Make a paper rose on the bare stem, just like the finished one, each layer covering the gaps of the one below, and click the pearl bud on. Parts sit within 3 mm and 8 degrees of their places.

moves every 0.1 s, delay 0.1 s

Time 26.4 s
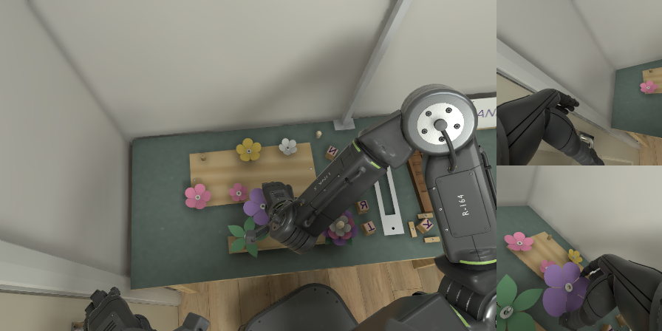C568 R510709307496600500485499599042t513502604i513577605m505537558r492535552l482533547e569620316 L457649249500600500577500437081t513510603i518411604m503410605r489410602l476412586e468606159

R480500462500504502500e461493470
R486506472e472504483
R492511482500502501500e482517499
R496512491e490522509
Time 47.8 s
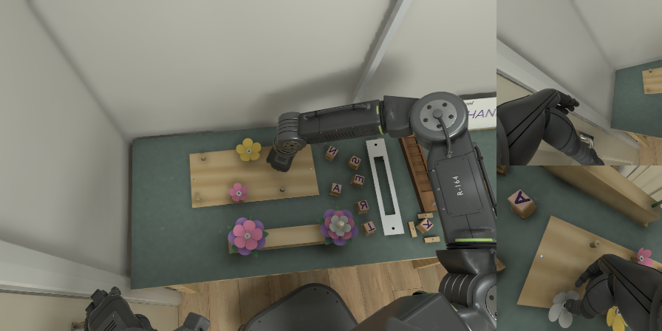C568 R526736353514579560469561427013t513522604i513557605m505537563r492534555l482533550e588653332 L458649250500600500577500437081t513510603i518411604m503410605r489410602l476412586e468606159

Rt499504500i500496500
Rt500503500i501496500
Rt500503500i501496500
Rt500504500i500496500
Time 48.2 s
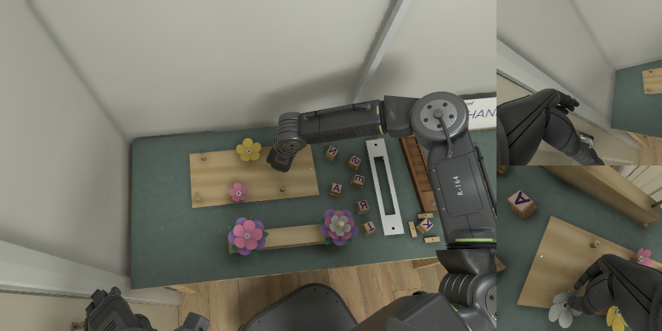C568 R526736353514579560469561427004t513527604i513551605m505537563r492534555l482533550e589653332 L458649250500600500577500437081t513510603i518411604m503410605r489410602l476412586e468606159

Rt500504500i500496500
Rt500504500i500496500
Rt500504500i501495500
Rt500504500i501495500
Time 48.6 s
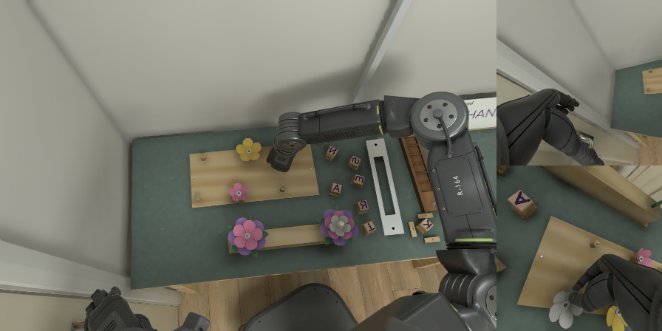C568 R526736353514579560469561427000t513532604i514546605m505537563r492534555l482533550e589653332 L458649250500600500577500437081t513510603i518411604m503410605r489410602l476412586e468606159

Rt500504500
Rt500502499i500497499
Rt500504498i500495498m500500498r500500498l500500498
Rt501506498i501494498m500500497
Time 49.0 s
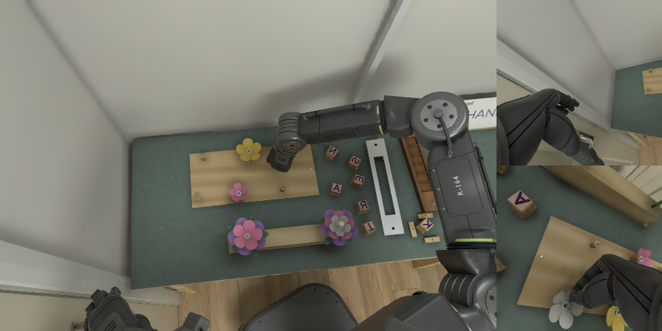C568 R526736353514579560469561427000t513533605i514544606m505537562r492534555l482533550e589653332 L458649250500600500577500437081t513510603i518411604m503410605r489410602l476412586e468606159

Rr500500497
Rm500500497l501501498
hold
hold
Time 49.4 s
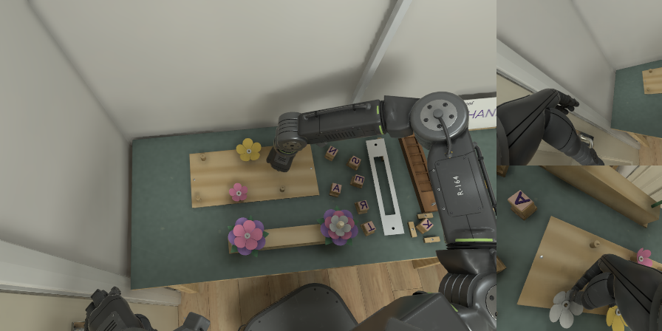C568 R526736353514579560469561427000t513534604i514544606m505537559r492534552l482534547e589653332 L458649250500600500577500437081t513510603i518411604m503410605r489410602l476412586e468606159

R501498499m500500499r500501499l500500499
R501497499
R501494499
R501491499
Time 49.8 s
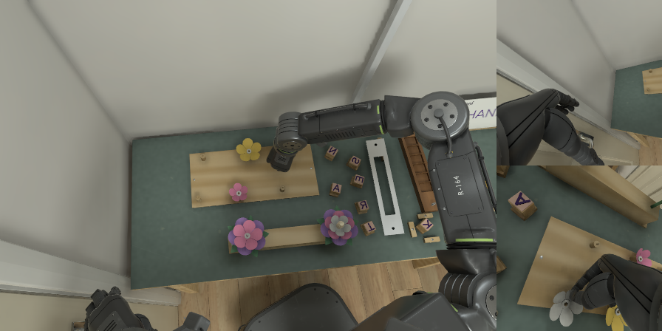C568 R526736353514579560469561427000t513534604i514544606m505537557r492534551l482534546e589652332 L458649250500600500577500437081t513510603i518411604m503410605r489410602l476412586e468606159

R500486500
R500483500
R500481499
R501483498
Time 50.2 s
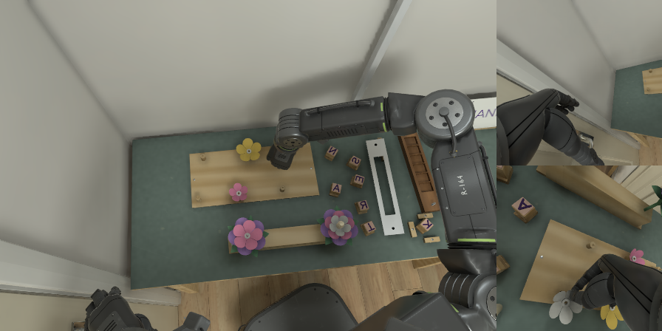C568 R526731353514579560469561427000t513534604i514543606m505537557r492535551l482534546e590651332 L458649250500600500577500437081t513510603i518411604m503410605r489410602l476412586e468606159

R501488499
hold
hold
hold
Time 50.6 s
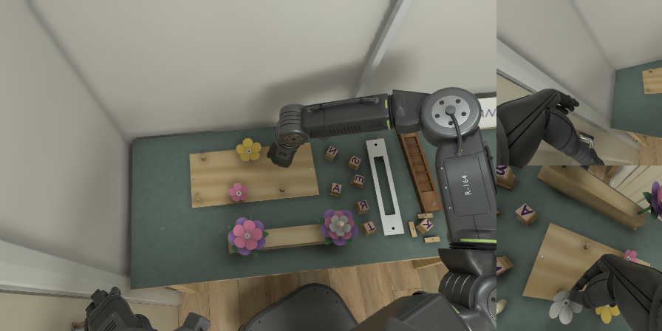C568 R526728353514579560469561427000t513534604i514543606m505537557r492535551l482534546e591649331 L458649250500600500577500437081t513510603i518411604m503410605r489410602l476412586e468606159

hold
R500493498500503500500
R498486496501507500500
R495477491501512500500e494485497
R491472484501515500500e491482496
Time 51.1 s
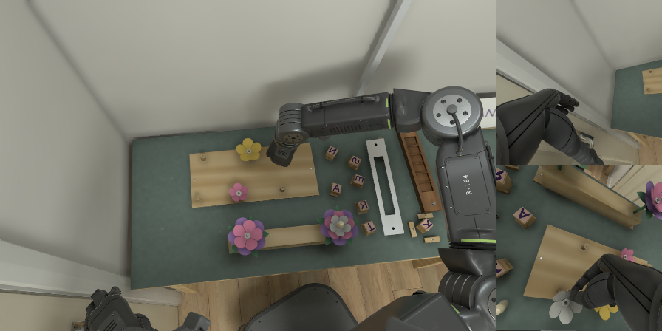C568 R526725352517579560466561429000t513534604i514543606m505537557r492535551l482534546e591648331 L458649250500600500577500437081t513510603i518411604m503410605r489410602l476412586e468606159

R486470475500519500500e486478494
R482471468500521500500
R480474463500523500500
R479478461500523500500
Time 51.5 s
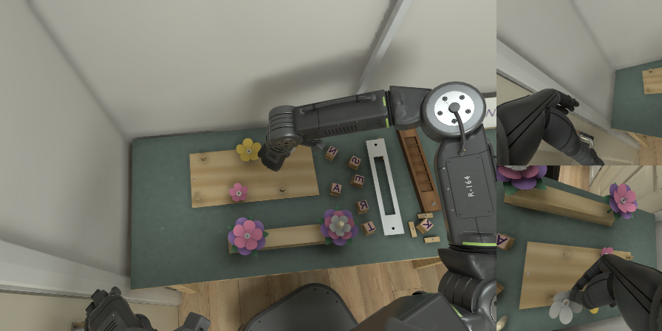C568 R521715343529578555451562438000t513534604i514543606m505537557r492535551l482534546e587641329 L458649250500600500577500437081t513510603i518411604m503410605r489410602l476412586e468606159

R479481460500524500500
R478484459500523500500e471484489
R477485459500523500500e469484487
R475486459500523500500
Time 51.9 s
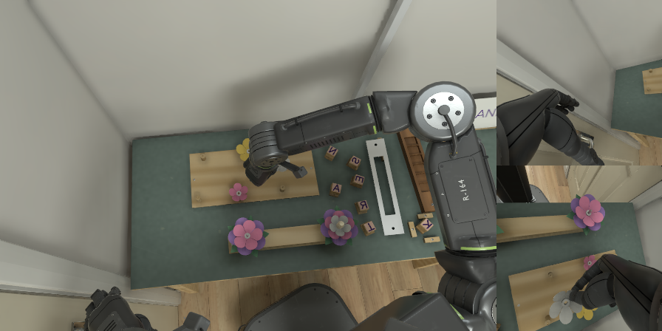C568 R514709329544578545436562455000t513534604i514543606m505537557r492535551l482534546e578635326 L458649250500600500577500437081t513510603i518411604m503410605r489410602l476412586e468606159

R476489458500524500500
R477492458500524500500
R478494458500523500500
R478495459500523500500e469492481
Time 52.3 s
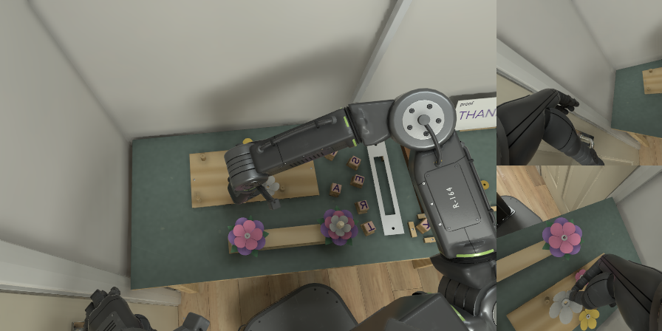C568 R505705315555577531426563475000t513534604i514543606m505537557r492535551l482534546e567630321 L458649250500600500577500437081t513510603i518411604m503410605r489410602l476412586e468606159

R478499459500523500500e469493480
R479503460500522501500e469496479
R482507464500519501500e473501483
R485509470500516501500e478508489
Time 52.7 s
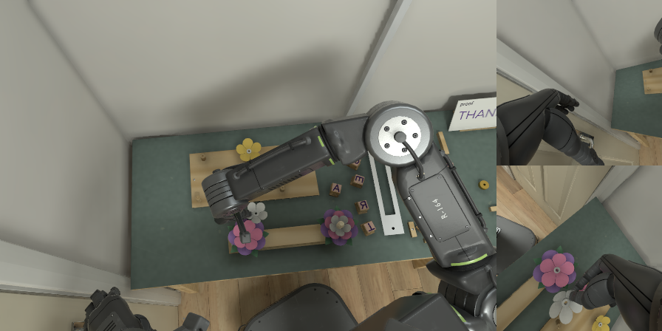C568 R497705300562577516422563495000t513534604i514543606m505537557r492535551l482534546e556628315 L458649250500600500577500437081t513510603i518411604m503410605r489410602l476412586e468606159

R490512479500512500500e484513495
R494513488500509500500e489516500
R498512494e495515503
R500509497e498514505
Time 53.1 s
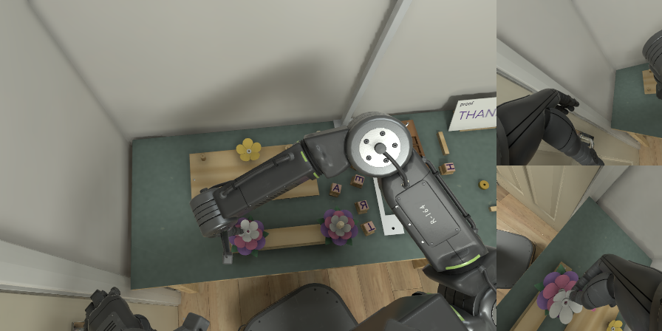C568 R493709293563577507423563507000t513534604i514543606m505537557r492535551l482534546e550631312 L458649250500600500577500437081t513510603i518411604m503410605r489410602l476412586e469606159

R502506499
R502503499500500501500
Rt502506498
hold
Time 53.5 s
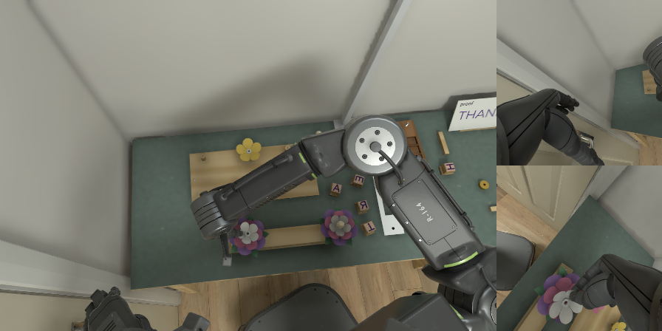C568 R493712293563577506422563507000t513534604i514543606m505537557r492535551l482534546e549635313 L458649250500600500577500437081t513510603i518411604m503410605r489410602l476412586e468606159

R501499500
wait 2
R501500500500499500500
R501502500
R501504500
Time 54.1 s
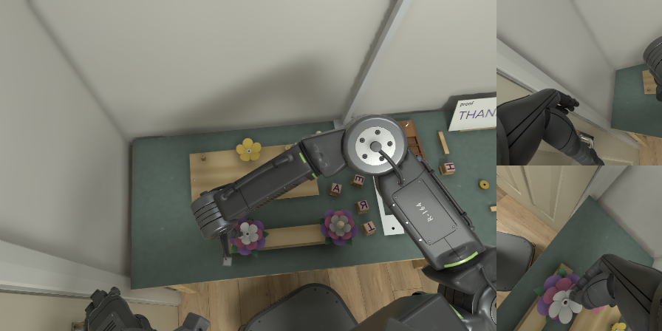C568 R493712293563578506422562507000t513534604i514544606m505537557r492535551l482534546e549635313 L458649250500600500577500437081t513510603i518411604m503410605r489410602l476412586e468606159

R501505500
R501505500
R501505500
R500504500e499508502
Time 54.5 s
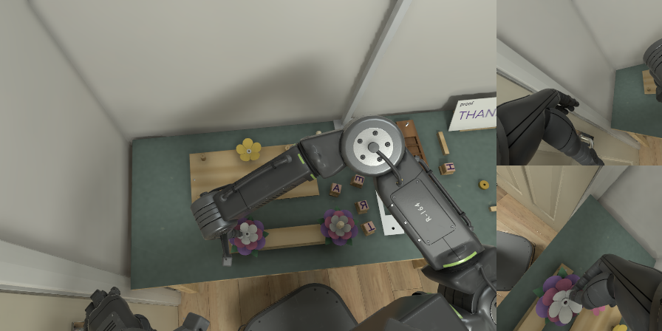C568 R493713293563577507422563507000t513534604i514544606m505537557r492535551l482534546e549636313 L458649250500600500577500437081t513510603i518411604m503410605r489410602l476412586e468606159

hold
hold
hold
Rt501504499i500496499
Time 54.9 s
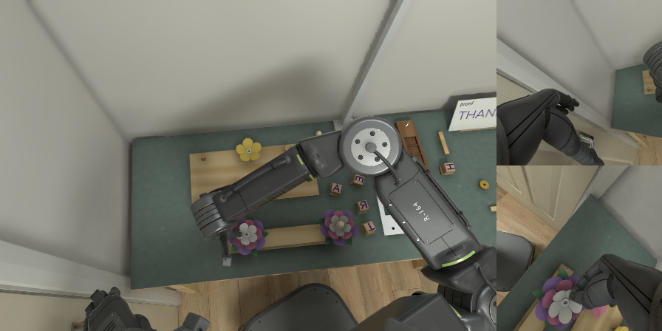C568 R493714293563577507422563506000t513534604i514544606m505537557r492535551l482534546e549638314 L458649250500600500577500437081t513510603i518411604m503410605r489410602l476412586e468606159

Rt500501500i500499500
Rt500499500i500501500
Rt500499500
Rt500498500i500502500
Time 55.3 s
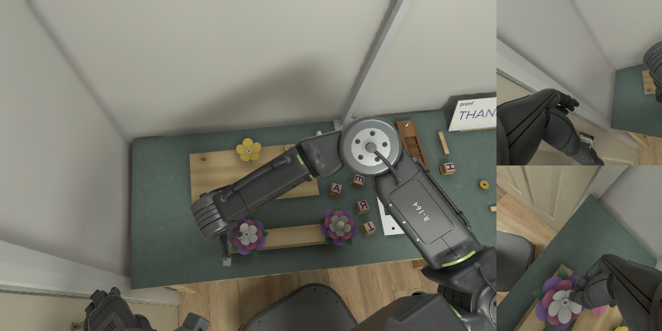C568 R493714293563578507422563507000t513533605i514544606m505537557r492535551l482534546e549638314 L458649250500600500577500437081t513510603i518411604m503410605r489410602l476412586e469606159

Rt501498499i500504500
Rt500497499i499507500
Rt500497499i499508499
Rt500499500i499506499m500500501r500500501l500500501
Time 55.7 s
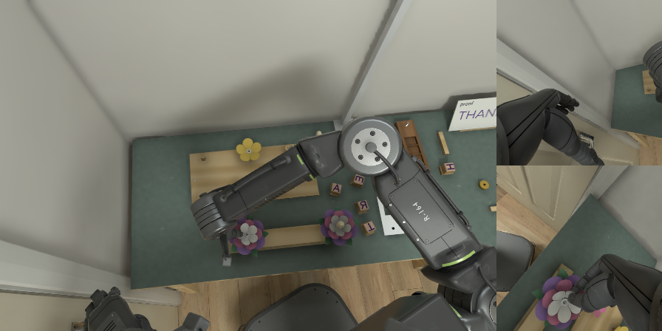C568 R493714293563578507422562507000t513530604i514545606m505537557r492535551l482534546e549638314 L458649250500600500577500437081t513510603i518411604m503410605r489410602l476412586e468606159

Ri500503500m500500502r500500502l500499502
hold
R500500499i500499500m500500502r500500502l500499502
R498500499t499500500m500500502e498509502
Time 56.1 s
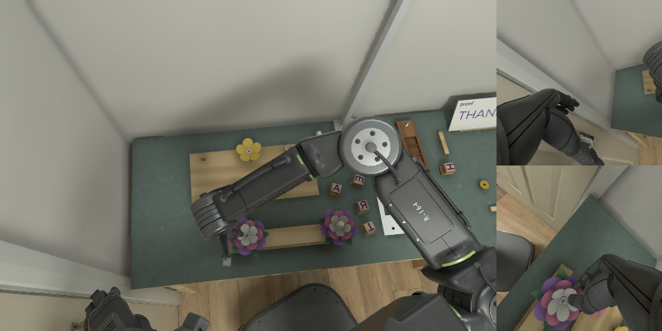C568 R493714293563578507422562507002t513529604i514550605m505537559r492534553l482533548e549638314 L458649250500600500577500437081t513510603i518411604m503410605r489410602l476412586e468606159

R496498499m500500502r500500502l500500502e497511502
R494496500e497512502
R494494499m500500501r500499501e496509500
R494494499m500500501e497508500
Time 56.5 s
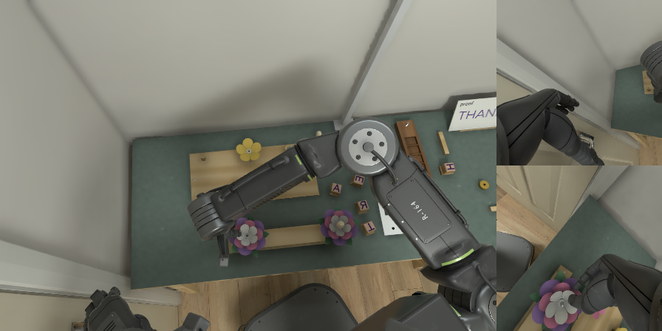C568 R491714293563577507422563507002t513529604i514550605m505537561r492534555l482533550e548641314 L458649250500600500577500437081t513510603i518411604m503410605r489410602l476412586e468606159

R496495499
hold
hold
hold
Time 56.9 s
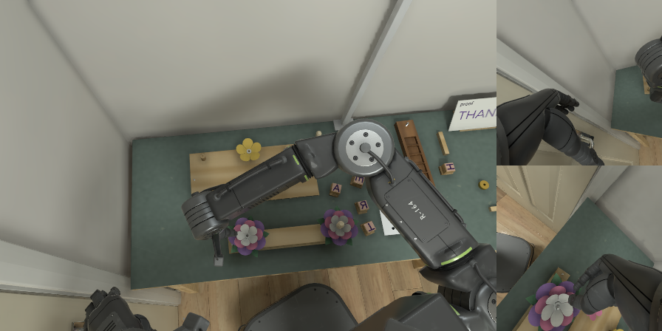C568 R489712293563577507422563507002t512529604i514549605m505537562r492533555l482533550e547642314 L458649250500600500577500437081t513510603i518411604m503410605r489410602l476412586e468606159

R502492500
R503485501500501501500
R508482507501504502500e511484503
R516485516502508504500e520476506
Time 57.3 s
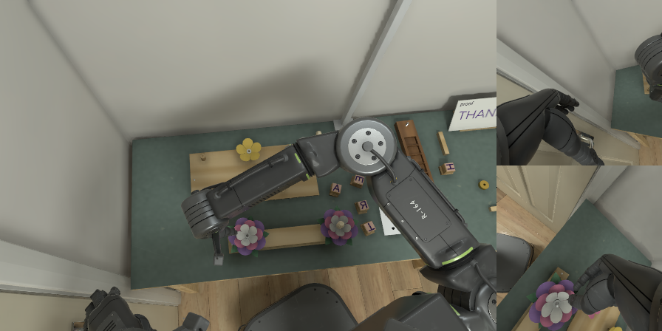C568 R489710293562578506422562507002t512529604i514549605m505537562r492533555l482533550e548641315 L457649250500600500577500437081t513510603i518411604m503410605r489410602l476412586e468606159

R526490528503513506500e532475512
R534493537504516508500
R538496544505518510500
R540497548506519510500
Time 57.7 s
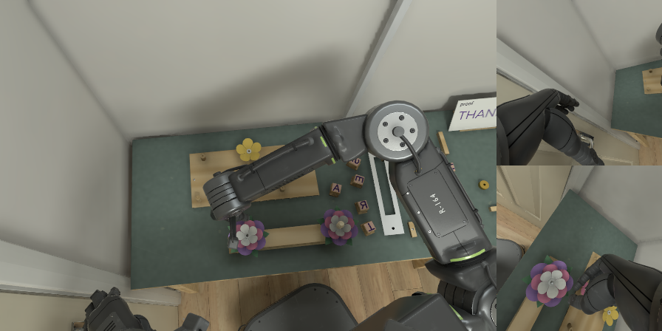C568 R497706302557582501420555521002t512529604i514549605m505537562r492533555l482533550e558634318 L458649250500600500577500436081t513510603i518411604m503410605r489410602l476412586e468606159

R541499549506520510500e554492517
R542501548506520510500e556499516
R542504548506520510500
R542507548506520510500
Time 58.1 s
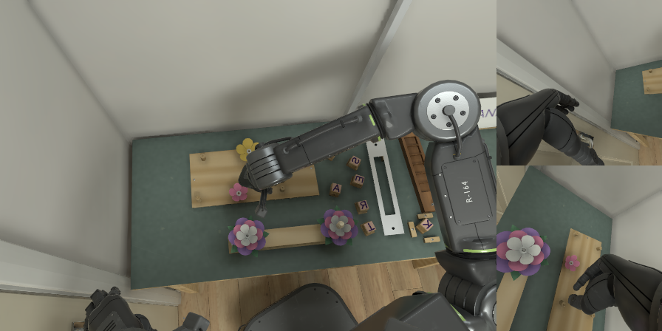C568 R511707319545589494421543544002t512529604i514549605m505537562r492533555l482533550e577631325 L458649250500600500577500437081t513510603i518411604m503410605r489410602l476412586e468606159

R541509548506520511500
R541510547507520511500
R541510546507520511500e548511501
R541511545506520510500e547517500
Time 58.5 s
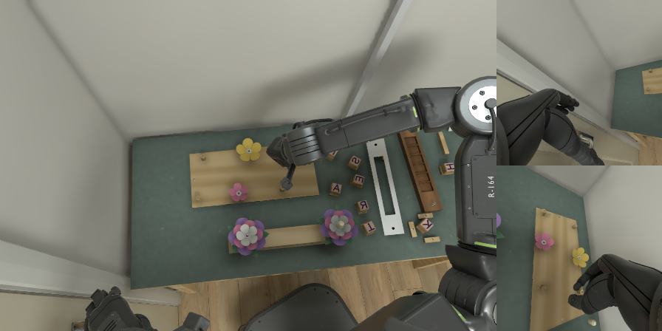C568 R524710336531595492429529565002t512529604i514549605m505537562r492533555l482533550e596634328 L458649250500600500577500436081t513510603i518411604m503410605r489410602l476412586e468606159

R541513545506520510500e547520498
R540516546506520510500e545531498
R540520546507520510500e541532496
R539524544507520510500e535530495
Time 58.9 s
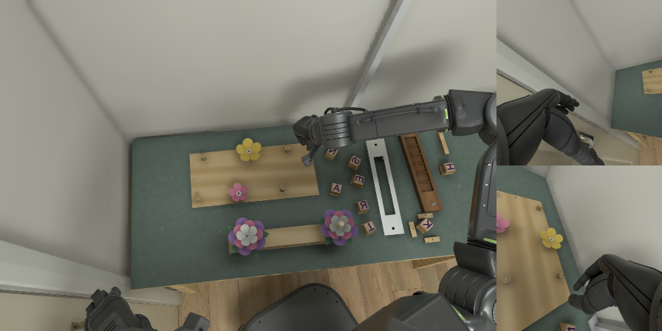C568 R538715351517598492444516581002t512529604i514549605m505537562r492533555l482533550e613641327 L458649250500600500577500436081t513510603i518411604m503410605r489410602l476412586e468606159

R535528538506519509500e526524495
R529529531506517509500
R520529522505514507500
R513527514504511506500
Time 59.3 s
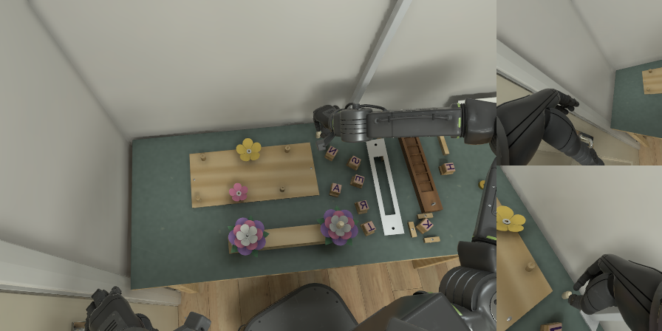C568 R549724365505600496462505593002t512529604i514549605m505537562r492533555l482533550e623650326 L458649250500600500577500437081t513510603i518411604m503410605r489410602l476412586e468606159

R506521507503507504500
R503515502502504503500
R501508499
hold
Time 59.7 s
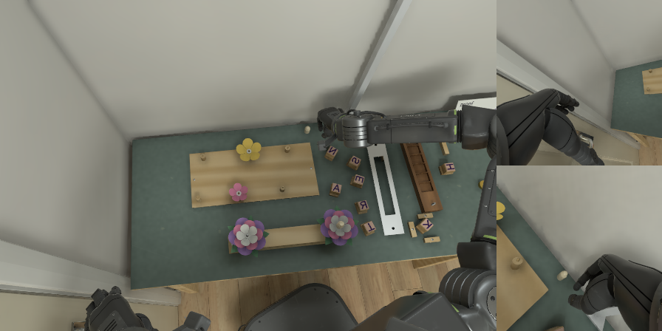C568 R551732368500600499470501595002t512529604i514549605m505537562r492533555l482533550e625655326 L458649250500600500577500437081t513510603i518411604m503410605r489410602l476412586e468606159

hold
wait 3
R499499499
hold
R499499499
